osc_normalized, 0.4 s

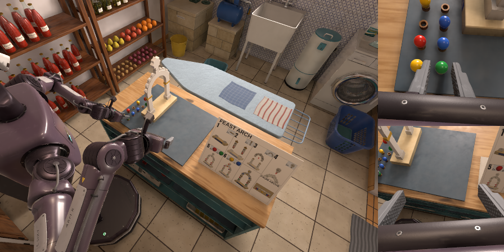R 412 -253 372, 58 41 -71, 57 -82 0, 110. L 408 165 64, 61 20 -77, 31 -95 0, 31. Base. Camera 253 -610 968, 39 44 -81, 80 -60 6

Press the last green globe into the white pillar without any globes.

[-0.002, 0.000, 0.001, 0.000, 0.000, 0.000, -1.00, 0.016, 0.000, -0.052, 0.000, 0.000, 0.000, 0.43, 0.000, 0.000, 0.000]
